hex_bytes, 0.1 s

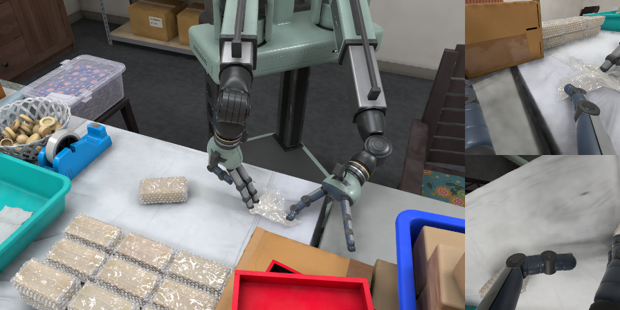R -37 671 681, -15 98 11, 78 19 -59, 57, tips 0 28 106, 12 103 129, -12 103 129. L 168 671 550, -71 33 -63, -62 13 77, 126, tips 0 46 153, 12 -104 128, -12 -103 129. Camera 692, 0 65 76, 100 1 0

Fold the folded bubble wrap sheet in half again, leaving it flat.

81D7F380880781483F92F800800800800800800800800800800800800800800800011800800800800800800800800800
